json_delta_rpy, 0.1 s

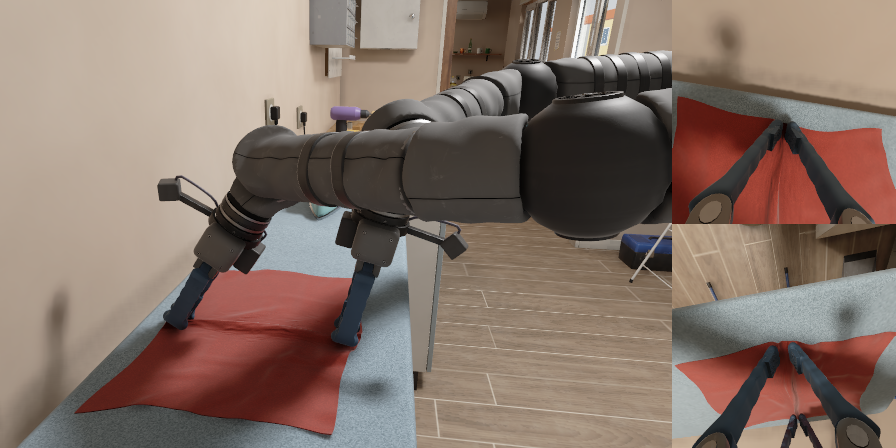R 599 163 896, 23 4 -97, -15 99 1, 15. L 825 196 898, 54 9 -83, 15 -99 -1, 6. Camera 479 666 1223, 25 -91 -33, -96 -27 2

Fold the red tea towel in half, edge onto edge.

{"right": {"position": {"x": 0.1, "y": 1.1, "z": 0.0}, "grip": 0.06}, "left": {"position": {"x": -0.8, "y": 1.7, "z": 0.1}, "rotation": {"roll": 0.1, "pitch": -0.4, "yaw": -0.1}, "grip": 0.00}}
